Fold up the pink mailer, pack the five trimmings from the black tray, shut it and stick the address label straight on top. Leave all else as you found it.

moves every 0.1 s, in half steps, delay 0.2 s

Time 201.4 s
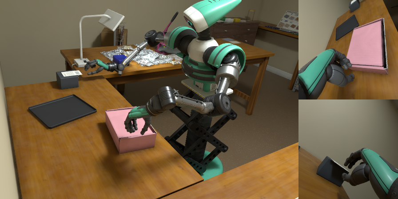C527 R416654641419547465459412477020t515529625i524564625m506565625r490540566l479539560e519609711 L504642463496600503584505445021t515471624i521436626m504436626r488435622l473433609e586623492

L500500500
hold
hold
hold
R486498491498498500500e490502490
R469498483
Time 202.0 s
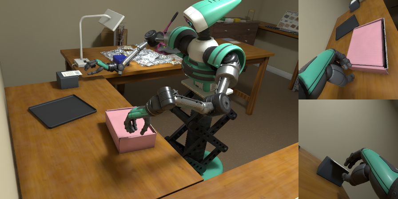C527 R416654641419547465459412477020t515529625i524564625m506565625r490540566l479539560e519609711 L504642463496600503584505445021t515471624i521436626m504436626r488435622l473433609e586623492

R461498476
R463500476
R465498478
R469500483
R482498491
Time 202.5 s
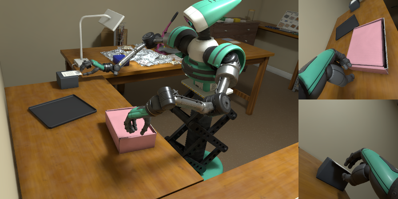C527 R407654636419547463459412477020t515529625i524564625m506565625r490540566l479539560e513614705 L504642463496600503584505445021t515471624i521436626m504436626r488435622l473433609e586623492

hold
hold
hold
hold
hold
hold
